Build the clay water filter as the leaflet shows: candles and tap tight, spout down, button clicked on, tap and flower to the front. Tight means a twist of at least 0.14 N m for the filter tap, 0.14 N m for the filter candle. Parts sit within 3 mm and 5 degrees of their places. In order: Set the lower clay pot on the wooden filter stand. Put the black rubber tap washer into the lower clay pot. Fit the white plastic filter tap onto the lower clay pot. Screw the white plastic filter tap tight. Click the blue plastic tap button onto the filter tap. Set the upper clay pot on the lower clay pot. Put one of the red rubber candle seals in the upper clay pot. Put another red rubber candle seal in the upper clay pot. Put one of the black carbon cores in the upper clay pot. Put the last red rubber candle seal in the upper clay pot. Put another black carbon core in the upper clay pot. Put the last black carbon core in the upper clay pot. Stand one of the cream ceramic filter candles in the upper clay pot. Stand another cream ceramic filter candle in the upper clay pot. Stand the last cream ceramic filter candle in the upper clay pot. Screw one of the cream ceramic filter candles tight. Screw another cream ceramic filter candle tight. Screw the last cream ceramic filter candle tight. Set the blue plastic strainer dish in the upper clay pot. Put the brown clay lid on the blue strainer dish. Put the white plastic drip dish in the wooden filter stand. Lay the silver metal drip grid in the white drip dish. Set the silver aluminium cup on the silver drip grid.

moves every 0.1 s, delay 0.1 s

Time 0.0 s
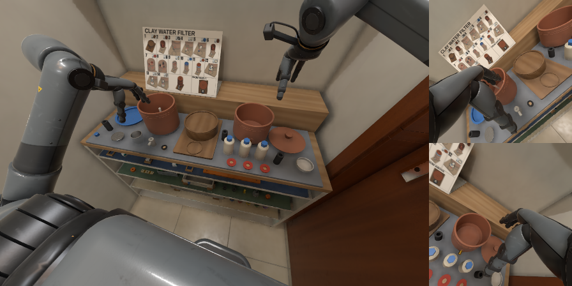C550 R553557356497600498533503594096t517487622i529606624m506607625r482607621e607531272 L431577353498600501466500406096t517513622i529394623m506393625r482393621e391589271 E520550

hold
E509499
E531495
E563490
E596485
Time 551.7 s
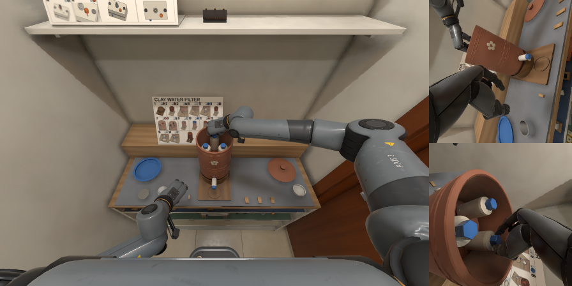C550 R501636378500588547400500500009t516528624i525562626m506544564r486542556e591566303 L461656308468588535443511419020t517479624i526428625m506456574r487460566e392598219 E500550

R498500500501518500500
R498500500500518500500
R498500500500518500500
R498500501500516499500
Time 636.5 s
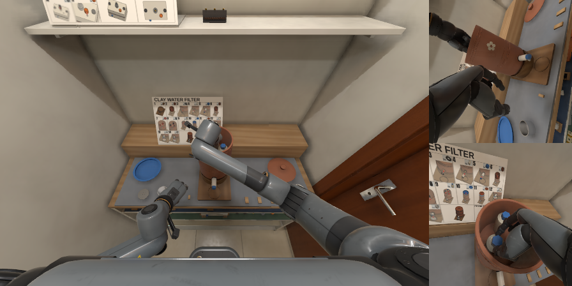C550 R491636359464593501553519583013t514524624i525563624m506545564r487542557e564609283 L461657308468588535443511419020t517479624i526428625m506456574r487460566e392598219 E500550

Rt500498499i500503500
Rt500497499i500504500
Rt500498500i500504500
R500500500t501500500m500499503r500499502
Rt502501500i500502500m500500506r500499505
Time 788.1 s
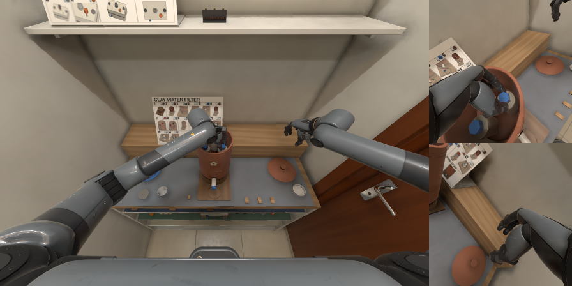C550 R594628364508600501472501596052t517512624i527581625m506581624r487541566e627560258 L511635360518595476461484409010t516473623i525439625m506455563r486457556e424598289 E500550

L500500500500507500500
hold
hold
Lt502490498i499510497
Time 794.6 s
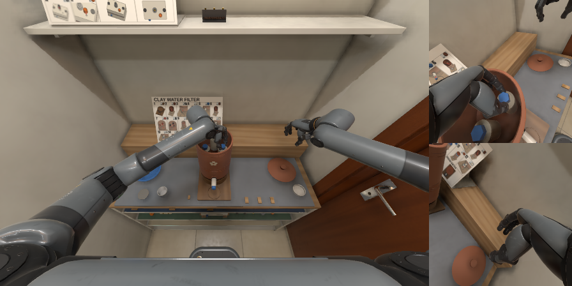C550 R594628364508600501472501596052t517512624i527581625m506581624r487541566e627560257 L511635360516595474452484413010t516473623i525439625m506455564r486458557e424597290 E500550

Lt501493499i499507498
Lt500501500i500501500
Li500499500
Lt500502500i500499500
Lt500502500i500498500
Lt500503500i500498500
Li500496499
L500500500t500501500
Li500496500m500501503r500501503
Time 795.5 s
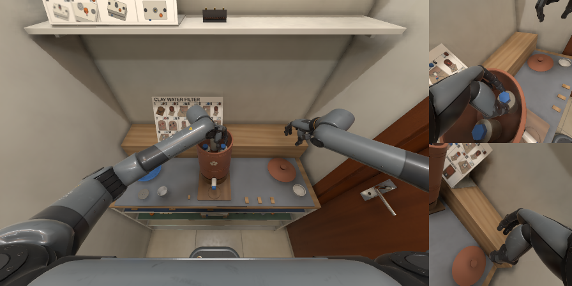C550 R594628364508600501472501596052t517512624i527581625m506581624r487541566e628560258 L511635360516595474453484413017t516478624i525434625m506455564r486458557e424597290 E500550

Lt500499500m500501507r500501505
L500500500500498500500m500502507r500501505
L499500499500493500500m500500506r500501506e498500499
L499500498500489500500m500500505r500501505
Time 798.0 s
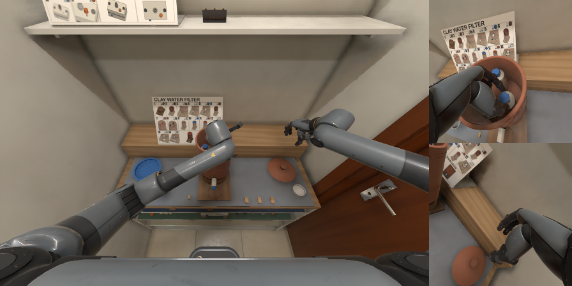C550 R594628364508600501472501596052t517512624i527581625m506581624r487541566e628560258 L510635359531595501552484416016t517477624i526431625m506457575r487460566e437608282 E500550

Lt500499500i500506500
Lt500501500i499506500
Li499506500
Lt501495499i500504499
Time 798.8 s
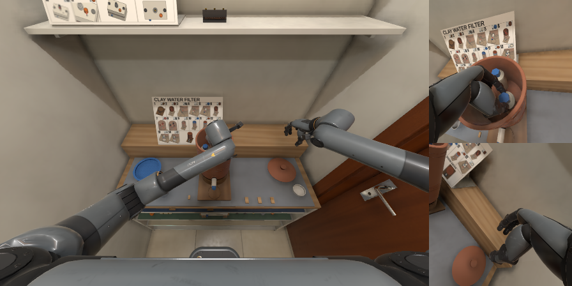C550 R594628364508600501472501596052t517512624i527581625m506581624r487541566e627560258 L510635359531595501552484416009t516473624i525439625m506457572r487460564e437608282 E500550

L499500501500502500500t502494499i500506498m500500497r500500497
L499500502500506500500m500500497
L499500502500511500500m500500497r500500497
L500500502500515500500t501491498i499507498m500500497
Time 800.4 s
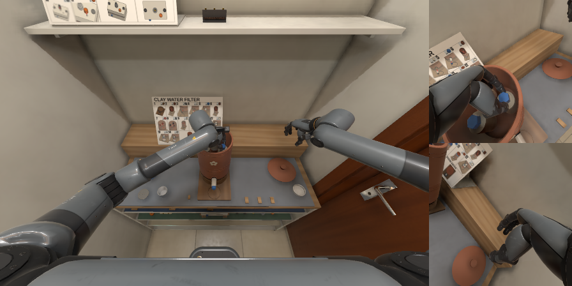C550 R594628364508600501472501596052t517512624i527581625m506581624r487541566e627560258 L511635360521595478472484405010t516473623i525439624m506455563r486457556e424599288 E500550

L500499502500515500500
L500499501500511500500
L500500501500507499500
hold
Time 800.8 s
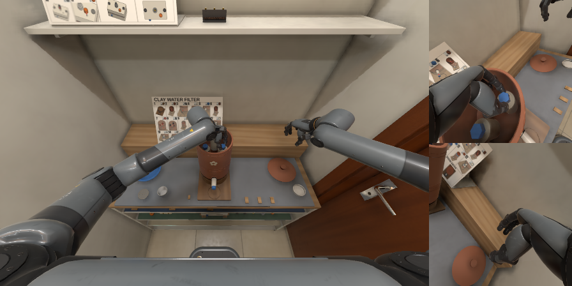C550 R594628364508600501472501596052t517512624i527581625m506581624r487541566e627560258 L511635360516595475454485413010t516473623i525439624m506455563r486457556e424597290 E500550

hold
Lt501489497i499510497
Lt501496499i500503499
Lt500501500i500499500
Lt500501500i500499500
Lt500502500i500498500
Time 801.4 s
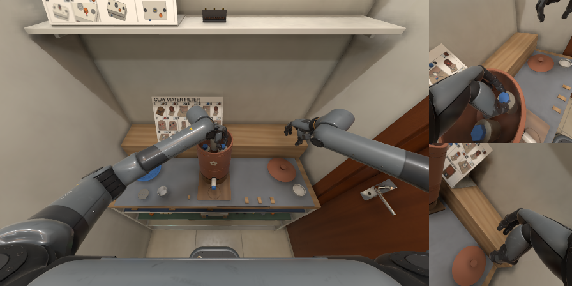C550 R594628364508600501472501596052t517512624i527581625m506581624r487541566e628560258 L511635360516595474453485413014t516476624i525437625m506455563r486457556e424596290 E500550

Lt500502500i500498500
Lt500503500i500497500
Li500497500m500500501r500500501
Lt501500500i500496500m500501505r500501505
Lm500500506r500503506
Lm500500506r500502507
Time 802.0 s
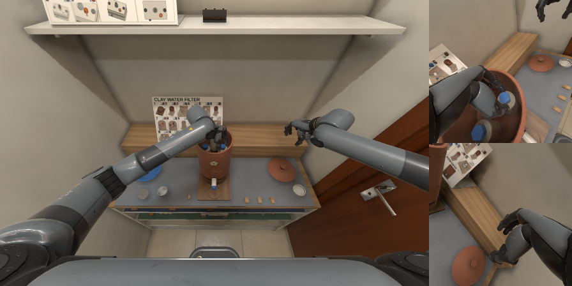C550 R594628364508600501472501596052t517512624i527581625m506581624r487541566e627560258 L511635360516595474453485413017t517478624i525433625m506456566r487458559e424596290 E500550

L499500499500496500500t500499500i500499500m500500506r500501505
L499500499500491500500m500501505r500500504
L499500499499487500500m500501504
L499500499499485500500
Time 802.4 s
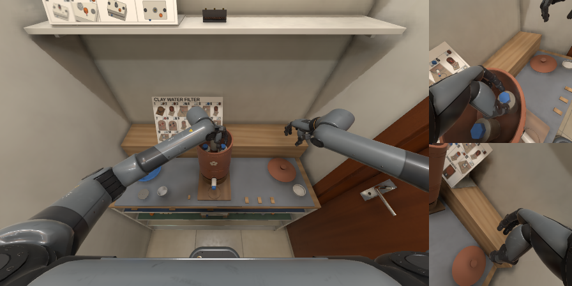C550 R594628364508600501472501596052t517512624i527581625m506581624r487541566e628560257 L511635360519595476461484409017t517477624i525431625m506456573r487460566e424598289 E500550

L499499499500484500500
L499499498501483501500
L499500498500483501500
L500500498500483500500e504505496
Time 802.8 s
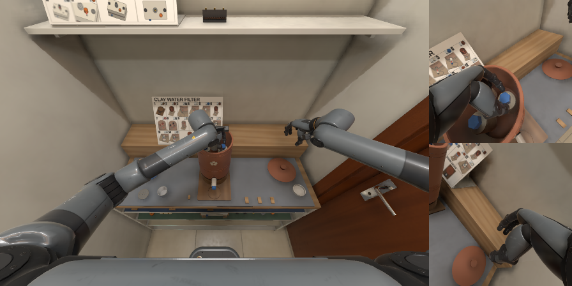C550 R594628364508600501472501596052t517512624i527581625m506581624r487541566e628560258 L510635360524595481485484402016t517477624i526431625m506456575r487460566e426602286 E500550

L500501498500483500500
L500501498500484500500
L500500499500483500500
L500500499500483500500t501499500
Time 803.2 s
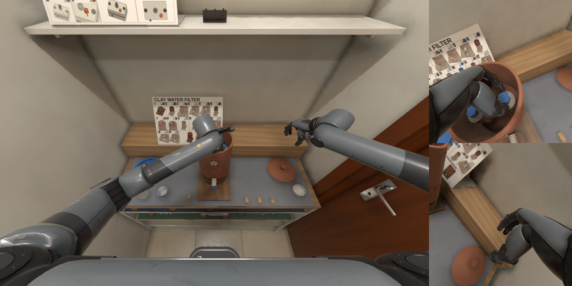C550 R594628364508600501472501596052t517512624i527581625m506581624r487541566e628560258 L510635360528595488511484402017t516477624i526431625m506456575r487460566e429604284 E500550

L500500499500483500500
L499500499500483501500
L499500498500484501500
L500500498500484500500t501498500
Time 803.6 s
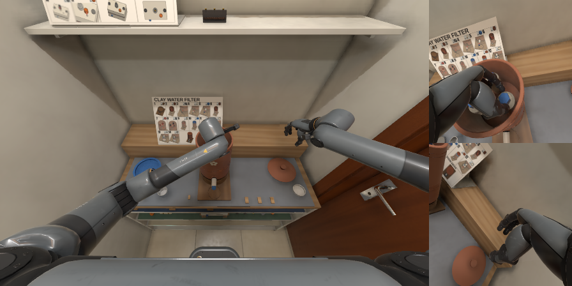C550 R594628364508600501472501596052t517512624i527581625m506581624r487541566e627560258 L510635360530595495536484408017t517477624i526431625m506456575r487460566e433607283 E500550

L500500499500487500500
L501500499500491500500
L500501499500495500500
hold
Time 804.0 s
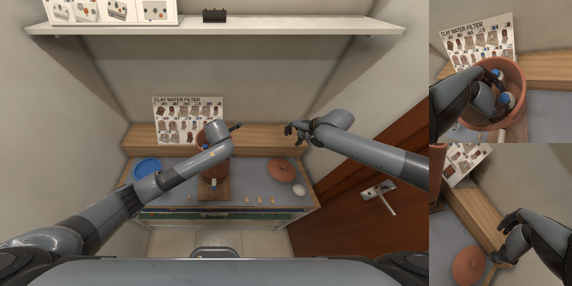C550 R594628364508600501472501596052t517512624i527581625m506581624r487541566e627560258 L510635359531595501552484416016t517476624i526431625m506456575r487460566e437608282 E500550

Lt500499500
Li500502500
Li500504500
hold
Li500504500
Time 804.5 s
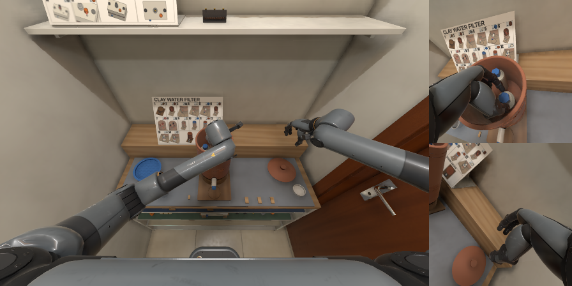C550 R594628364508600501472501596052t517512624i527581625m506581624r487541566e627560258 L510635359531595501552484416015t517476624i525434625m506456575r487460566e437608282 E500550

Li500504500
Li500504500
Li500504500
hold
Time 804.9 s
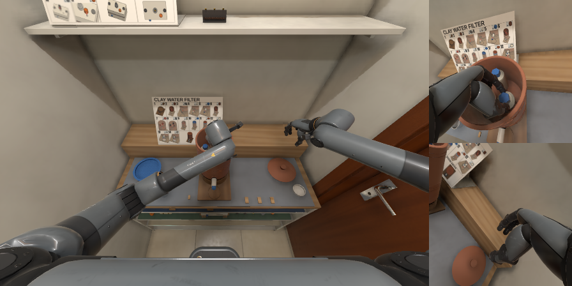C550 R594628364508600501472501596052t517512624i527581625m506581624r487541566e628560258 L510635359531595501552484416013t517477624i525438625m506456575r487460566e437608282 E500550

Lt500493499i500504499m500500499
Lt500487497i499509496m500500497r500500497
Lt501483496i499513495
Lm500500497r500500497
L500499500500501500500i499513495m500500497r500500497e497497503
L499499501500504500500m500500497r500500497
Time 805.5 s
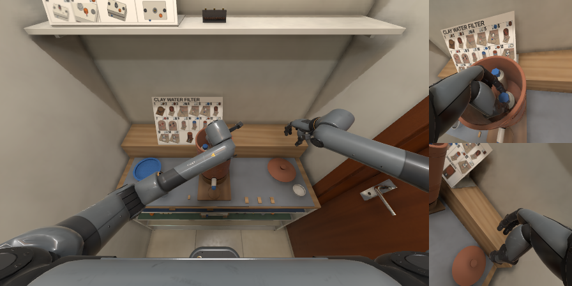C550 R594628364508600501472501596052t517512624i527581625m506581624r487541566e627560258 L510635359531595501552484416010t516474623i525439624m506456571r487460563e436608283 E500550

L499500501500509500500m500500497r500500497
L499499502500513500500m500500497r500500497
L500499502500516500500
L500499502500517500500t503485496m500500497r500499498
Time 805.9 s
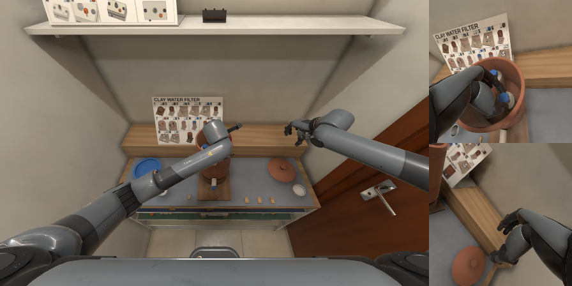C550 R594628364508600501472501596052t517512624i527581625m506581624r487541566e627560258 L510635359530595496539484409010t516474623i525440624m506456567r487460559e432606283 E500550

L499499502500517500500
L500499502500517500500
L500499502500517499500m500499498r500499499
L500499502500517499500
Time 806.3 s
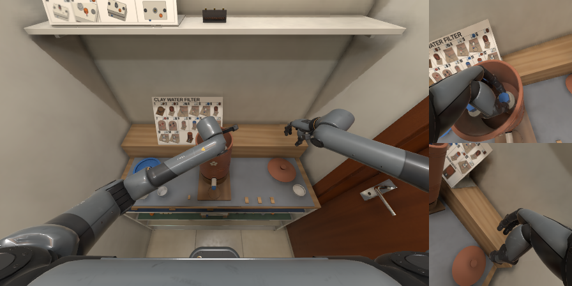C550 R594628364508600501472501596052t517512624i527581625m506581624r487541566e627560258 L510635360528595488514484402010t517474623i525439624m506456565r487459558e428604284 E500550

L500499502500517500500
L500499502500517500500
L500499502500517499500e491490507
L500499501500517499500
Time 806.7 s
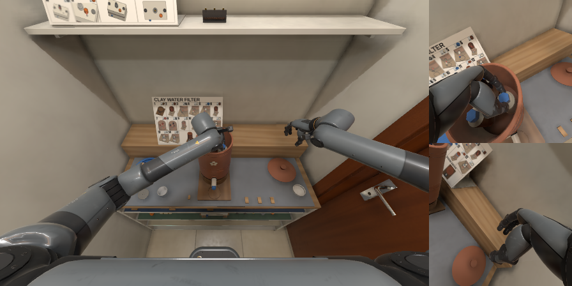C550 R594628364508600501472501596052t517512624i527581625m506581624r487541566e627560258 L511635360524595481488484402010t517474623i525439624m506455564r487458557e425601287 E500550

L500499501500517500500
L500499502500517500500
L500499502500516500500
L500499501500513500500
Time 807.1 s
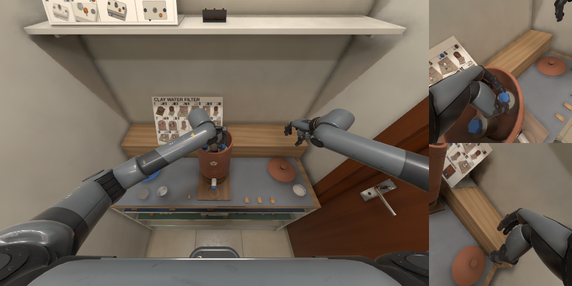C550 R594628364508600501472501596052t517512624i527581625m506581624r487541566e627560257 L511635360519595476463484408010t517474623i525439624m506455564r487458557e424597290 E500550

L500499501500509500500
L499499501500505500500
hold
hold
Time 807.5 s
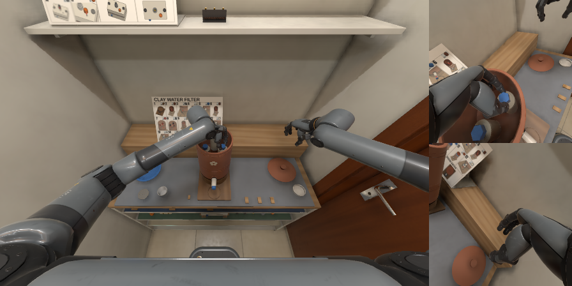C550 R594628364508600501472501596052t517512624i527581625m506581624r487541566e627560258 L511635360516595474453484413010t517474623i525439624m506455564r487458557e424596291 E500550

Lt502489498i499510497r500499499
Lt501496499i500504499r500499500
Lt500501500i500499500r500501500
Lt500501500i500499500r500501501
L500500500t500502500i500498500
Lt500502500i500498500
Lt500503500i500497500
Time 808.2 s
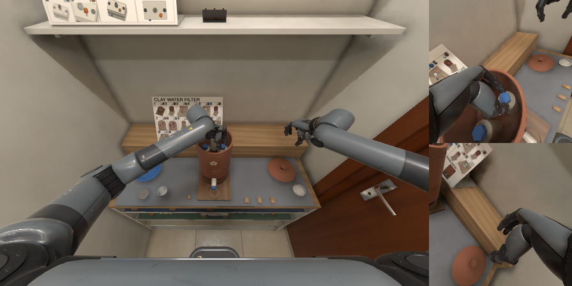C550 R594628364508600501472501596052t517512624i527581625m506581624r487541566e628560258 L511635360516595474453484413015t517477624i525436625m506455564r487458557e424596291 E500550

Lm500500501
Lt500499500i500496500m500501505r500501504
Lm500500506r500501505
L499500499500499500500m500500506r500501506
L499500499500496500500i500499500m500500506r500501505
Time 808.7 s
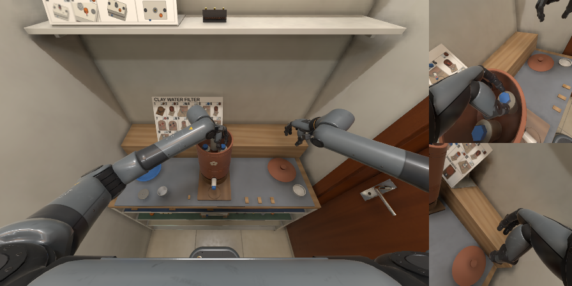C550 R594628364508600501472501596052t517512624i527581625m506581624r487541566e627560258 L511635360516595474453484413016t517477624i525432625m506456569r487459561e424596291 E500550

L499501499500492500500i500499500m500501505r500500504
L500500499500487500500
L499500499500484500500m500500502
L499501499500483500500r500500501
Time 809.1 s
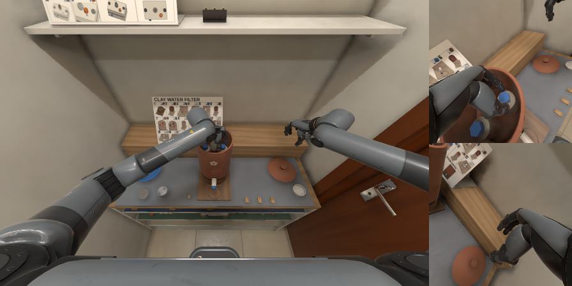C550 R594628364508600501472501596052t517512624i527581625m506581624r487541566e628560257 L511635360520595477467484407016t517477624i526431625m506457574r487459566e424598288 E500550

L500501499500483500500
L500500498500483500500
L499500498500483500500
L499500499500484500500
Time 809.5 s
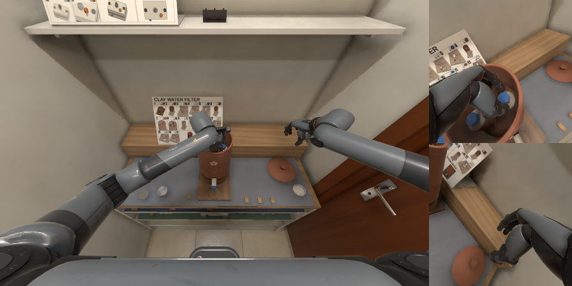C550 R594628364508600501472501596052t517512624i527581625m506581624r487541566e628560258 L511635360525595482492484402017t516477624i526431625m506456575r487460567e426602285 E500550

L500500499500484500500
L501500499500483501500e508504498
L500500499500483501500e508504499
L500500499500483500500e509505498
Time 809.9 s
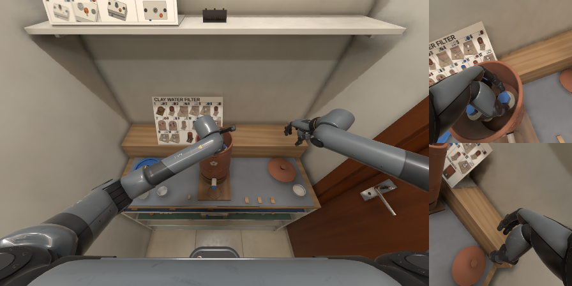C550 R594628364508600501472501596052t517512624i527581625m506581624r487541566e628560258 L511635360529595489517484403017t516477624i526431625m506456575r487460567e429605284 E500550

L500500498500483500500
L500500498500483500500t501498500
L499501499500484500500t500499500
L500500499500487501500
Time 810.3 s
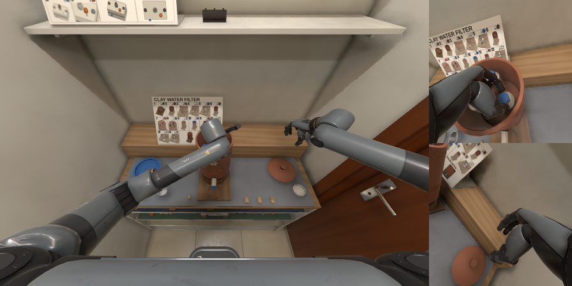C550 R594627364508600501472501596052t517512624i527581625m506581624r487541566e628560258 L510635359531595497542484411017t517477624i526431625m506456575r487460567e434607283 E500550

L501500499500491501500
L500500500500495500500
hold
hold
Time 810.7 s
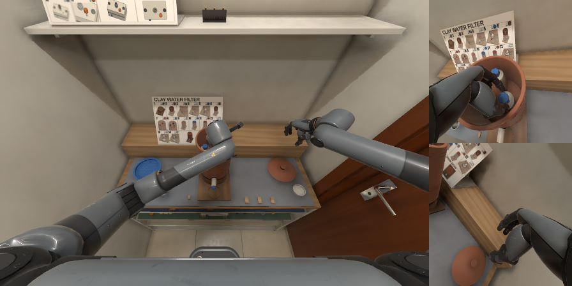C550 R594628364508600501472501596052t517512624i527581625m506581624r487541566e627560258 L510635359531595501553484416017t517477624i526431625m506456575r487460567e436608283 E500550

Li500502500
Li499504500
hold
Li499504500
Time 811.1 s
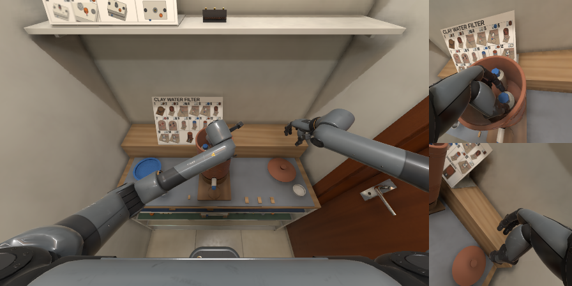C550 R594627364508600501472501596052t517512624i527581625m506581624r487541566e628560258 L510635359531595501552484416015t517477624i525433625m506456575r487460567e437608283 E500550

Li499505500
hold
Li499505500
Li499505500
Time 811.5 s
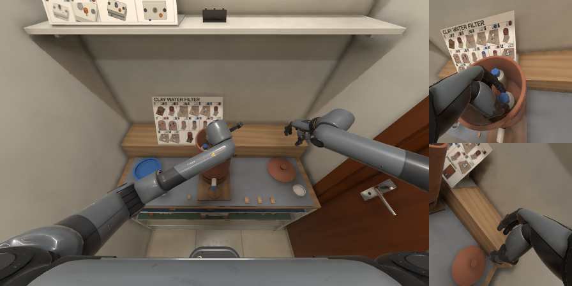C550 R594628364508600501472501596052t517512624i527581625m506581624r487541566e628560258 L510635359531595501552484416013t517477624i525438625m506456575r487460567e437608283 E500550

Lt501495499i500503499
Lt501489498i499508497m500500497r500500498
Lt501483496i499512495r500500497
Li499513495m500500497
Lt502484496i499514495m500500497r500500497
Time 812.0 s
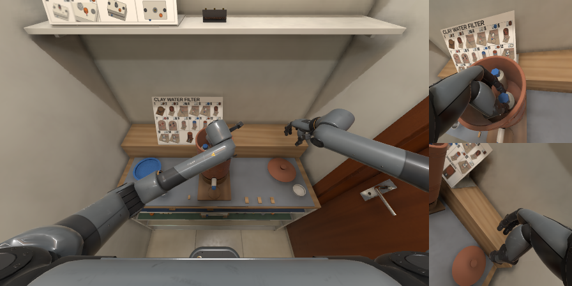C550 R594628364508600501472501596052t517512624i527581625m506581624r487541566e627560258 L510635359531595501552484416010t516475623i525440625m506456572r487459565e437608283 E500550

Lm500500497r500500497
L500500500500501500500m500500497
L500500500500505500500m500500497r500500497
L500500501500509500500
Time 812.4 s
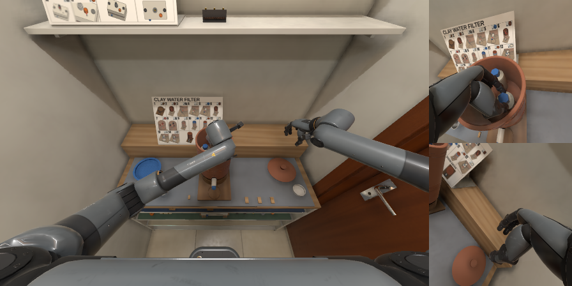C550 R594628364508600501472501596052t517512624i527581625m506581624r487541566e627560258 L510635359531595501551484415010t516474623i525440625m506456569r487459561e436607283 E500550

L499500501500513500500i499515494m500500497r500500497
L499500501500516500500
L500500502499517500500m500500497r500499498
L500500502499517500500e488492504
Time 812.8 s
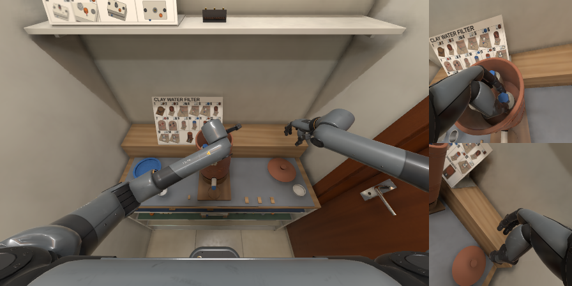C550 R594628364508600501472501596052t517512624i527581625m506581624r487541566e627560258 L510635360530595495532485407010t516475623i525440625m506456566r487459558e431606283 E500550

L500500501500517500500e487492504
L499500501500517499500m500499499r500499499
L499500501500517499500
L500500501500517500500
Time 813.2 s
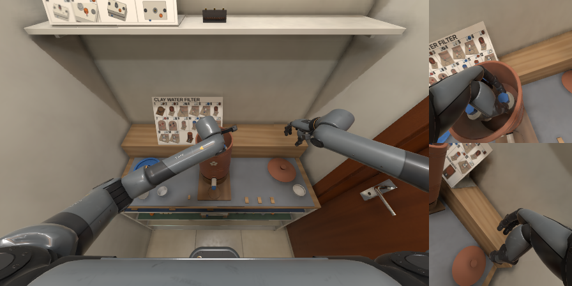C550 R594628364508600501472501596052t517512624i527581625m506581624r487541566e627560257 L511635360528595487507484401010t516475623i525440625m506456564r487458557e427603285 E500550

L500500502500516500500
L500500502500516500500
L500500501500517500500
L500500502500517500500
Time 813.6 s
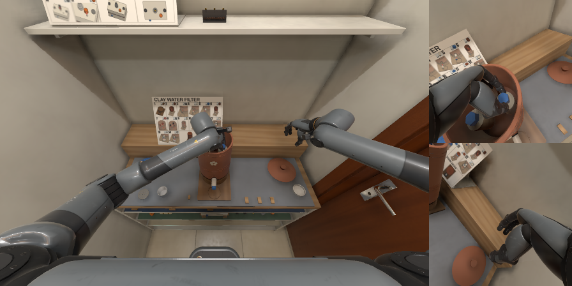C550 R594628364508600501472501596052t517512624i527581625m506581624r487541566e627560258 L511635360523595481482485403010t516475623i525440625m506455563r486458557e424600287 E500550

L500499502499517500500
L500499501500516500500
L500499501500513500500
L499499501500509500500
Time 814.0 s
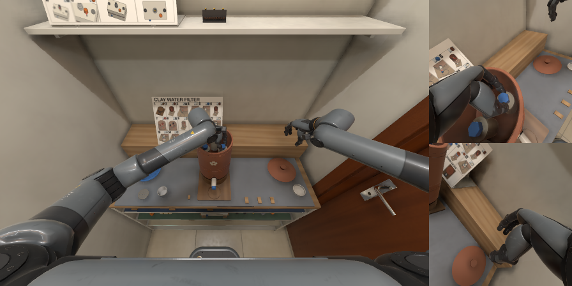C550 R594628364508600501472501596052t517512624i527581625m506581624r487541566e627560257 L511635360518595475458485410010t516475623i525440625m506455563r486458557e424596290 E500550

L499499501500505500500
hold
hold
Lt503488497i499511496
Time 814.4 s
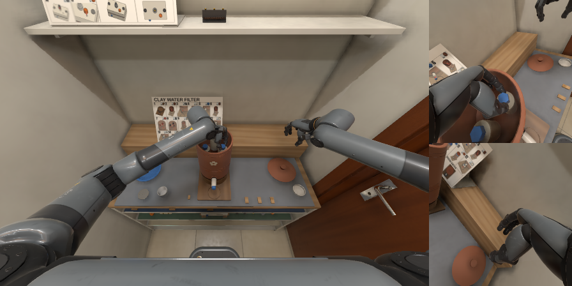C550 R594628364508600501472501596052t517512624i527581625m506581624r487541566e627560258 L511635360516595474453484413012t516476623i525439625m506455563r486458557e424596291 E500550

Lt501496499i500504499
Lt500501500i500499500
Lt500501500i500499500
Lt500502500i500498500
L499500500t500502500i500498500
Lt500504500i500496500
Lt500502500
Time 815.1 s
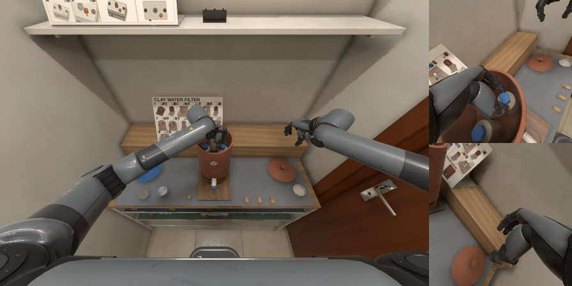C550 R594628364508600501472501596052t517512624i527581625m506581624r487541566e628560258 L511635360516595474453484413016t516478623i525436625m506455563r486458557e424596291 E500550

Lt500499500i500495500m500501505r500501504
Lm500502507r500502506
Li500497500m500501508r500502508
L500500500500496500500t501499500m500500506
